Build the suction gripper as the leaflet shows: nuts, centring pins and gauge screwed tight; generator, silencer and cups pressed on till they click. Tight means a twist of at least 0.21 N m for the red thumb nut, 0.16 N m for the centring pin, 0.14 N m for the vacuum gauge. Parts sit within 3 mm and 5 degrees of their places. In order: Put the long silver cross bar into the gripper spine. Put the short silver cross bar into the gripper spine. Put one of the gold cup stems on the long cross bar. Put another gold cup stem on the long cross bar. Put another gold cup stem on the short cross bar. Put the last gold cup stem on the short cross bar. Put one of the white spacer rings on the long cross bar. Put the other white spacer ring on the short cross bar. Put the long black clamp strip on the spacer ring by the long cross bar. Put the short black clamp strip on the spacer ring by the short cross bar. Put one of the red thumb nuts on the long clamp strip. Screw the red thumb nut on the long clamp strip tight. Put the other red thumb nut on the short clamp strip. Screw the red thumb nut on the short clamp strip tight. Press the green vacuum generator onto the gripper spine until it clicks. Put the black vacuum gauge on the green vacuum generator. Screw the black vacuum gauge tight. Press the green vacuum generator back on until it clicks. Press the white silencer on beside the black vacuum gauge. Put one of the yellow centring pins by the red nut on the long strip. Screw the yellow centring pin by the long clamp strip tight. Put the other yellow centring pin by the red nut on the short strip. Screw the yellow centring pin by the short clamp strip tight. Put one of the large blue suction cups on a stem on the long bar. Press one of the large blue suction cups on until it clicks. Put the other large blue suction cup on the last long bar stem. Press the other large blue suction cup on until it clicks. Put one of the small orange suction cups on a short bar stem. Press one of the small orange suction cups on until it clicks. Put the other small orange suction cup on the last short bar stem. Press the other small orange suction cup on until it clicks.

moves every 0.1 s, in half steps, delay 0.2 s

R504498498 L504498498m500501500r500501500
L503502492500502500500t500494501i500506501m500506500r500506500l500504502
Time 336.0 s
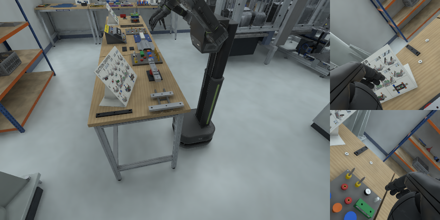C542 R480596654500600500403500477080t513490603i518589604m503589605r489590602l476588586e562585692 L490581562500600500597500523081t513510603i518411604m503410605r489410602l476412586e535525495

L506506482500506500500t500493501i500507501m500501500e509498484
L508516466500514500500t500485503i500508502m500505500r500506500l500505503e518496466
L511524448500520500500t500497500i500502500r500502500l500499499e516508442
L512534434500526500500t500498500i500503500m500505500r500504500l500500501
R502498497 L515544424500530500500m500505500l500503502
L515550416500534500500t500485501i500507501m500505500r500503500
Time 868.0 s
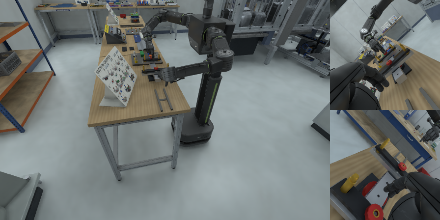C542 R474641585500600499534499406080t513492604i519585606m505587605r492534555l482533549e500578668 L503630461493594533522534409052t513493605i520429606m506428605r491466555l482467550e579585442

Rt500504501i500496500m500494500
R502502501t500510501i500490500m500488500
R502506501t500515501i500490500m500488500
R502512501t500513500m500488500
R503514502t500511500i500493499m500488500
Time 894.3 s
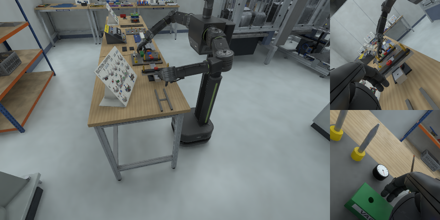C542 R442667659500600500403500477051t513507604i520571605m505571605r492533555l482533550e524585688 L503630461493594533522534409052t513493605i520429606m506428605r491466555l482467550e579586442

hold
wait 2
Rt500503500i500497500m500497500
Rt500505500i500495500m500495500
Rt500505500i500495500
Rt500505500i500495500m500495500
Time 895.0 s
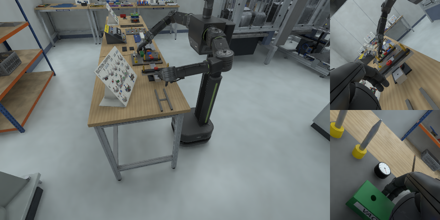C542 R442668659500600500403500477049t513509604i520570605m505570605r492533555l482533550e524585688 L503630461493594533522534409052t513493605i520429606m506428605r491466555l482467550e579586442

Rt500504500i500495500m500495500
Rt500504500i500495500m500495500
Rt500504500i500495500m500495500
Rt500504500i500495500m500495500
R503498500i500498500m500498500
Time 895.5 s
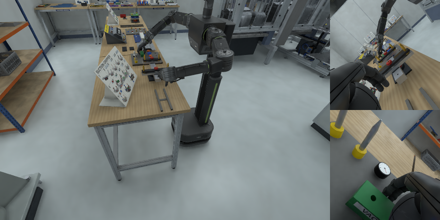C542 R442668659500600500403500477035t513515604i520563605m505563605r492533555l482533550e524585688 L503630461493594533522534409052t513493605i520429606m506428605r491466555l482467550e579586442

Rt501514497i499494499m500494498r500501499l500500499
Rt502524493i499490497m500490496r500500497l500500498
Rt502527492i499488497m500488496
Rt502527491i499485496m500486495r500500498l501500498
Rr500500498l501501498
Rr500500498
Rr500500498l500500498
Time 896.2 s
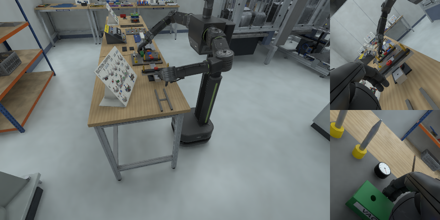C542 R442668659500600500403500477030t513518604i520561605m505561605r492534552l482533547e524585688 L503630461493594533522534409052t513493605i520429606m506428605r491466555l482467550e579586442

hold
Rr500500498l500500498
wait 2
R501496498r500501498l500501499
R501492498
R501488498
R503486500
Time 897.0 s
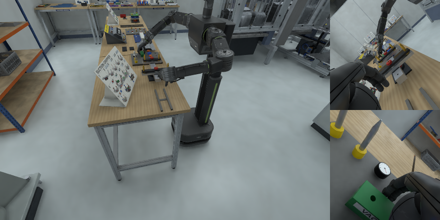C542 R442668659500600500403500477030t513518604i520560605m506561605r492534548l482534544e524585688 L503630461493594533522534409052t513493605i520429606m506428605r491466555l482467550e579586442

R503484500
R503482500
R503478500
R503476500t503526491r500501499l500501499
R503474500
